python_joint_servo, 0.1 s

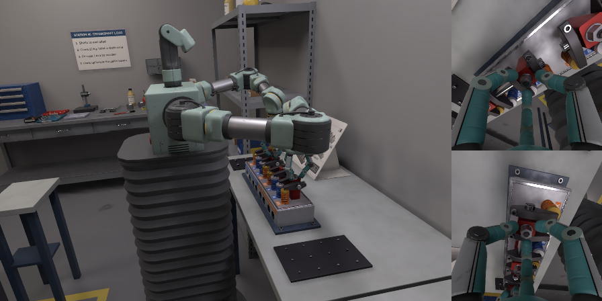R joints 88 41 -90 120 -127 109 65, 423 -164 177, 0 0 -100, -94 35 0, 30, tips 0 -23 146, 20 11 146, -20 12 146. L joints 100 23 -105 114 -113 91 -36, 423 59 177, 0 0 -100, -16 -99 0, 31, tips 0 23 147, 21 -12 147, -21 -12 146. Torso joints 461. Base. Camera 34 -1056 625, 15 93 -34, 98 -18 -6
right.servo_j([1.544, 0.710, -1.572, 2.095, -2.210, 1.900, 1.130])
right.gripper.move(0.030)
right.move_thumb(0.000, -0.023, 0.146)
right.move_index(0.020, 0.011, 0.146)
right.move_middle(-0.020, 0.012, 0.146)
left.servo_j([1.745, 0.393, -1.830, 1.983, -1.974, 1.588, -0.637])
left.gripper.move(0.031)
left.move_thumb(0.000, 0.023, 0.147)
left.move_index(0.021, -0.012, 0.147)
left.move_middle(-0.021, -0.012, 0.146)
torso.move(0.461)
base.move(0.000, 0.000, 0.000)

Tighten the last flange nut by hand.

right.servo_j([1.613, 0.707, -1.665, 2.094, -2.143, 1.808, 0.564])
right.gripper.move(0.031)
right.move_thumb(0.000, -0.024, 0.147)
left.servo_j([1.695, 0.406, -1.765, 1.985, -2.033, 1.668, -0.059])
left.move_thumb(0.000, 0.024, 0.147)
left.move_middle(-0.020, -0.011, 0.146)
